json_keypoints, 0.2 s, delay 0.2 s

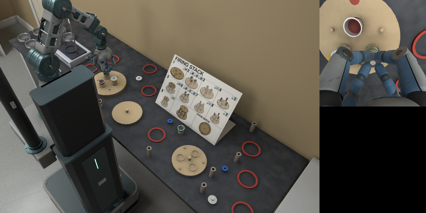R 232 -409 844, 0 0 -100, 71 -70 0, 19, tips 0 -18 157, 19 0 157, 0 20 157, -19 0 157. Base. Camera -891 253 1907, 47 -48 -74, -71 -71 0
{"arm": {"points": [231.8, -409.4, 964.0, 218.0, -395.6, 844.0, 245.7, -423.0, 844.0], "thumb": [0.0, -18.5, 157.4], "index": [18.7, 0.0, 156.8], "middle": [0.0, 19.5, 157.2], "ring": [-18.7, 0.0, 157.2]}, "base": [0.0, 0.0, 0.000]}

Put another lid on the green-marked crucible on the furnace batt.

{"arm": {"points": [230.4, -408.3, 954.5, 221.9, -399.7, 834.5, 239.2, -416.9, 834.5], "thumb": [0.0, -8.1, 152.5], "index": [4.2, 0.0, 149.2], "middle": [0.0, 3.0, 148.7], "ring": [-1.7, 0.0, 148.2]}}
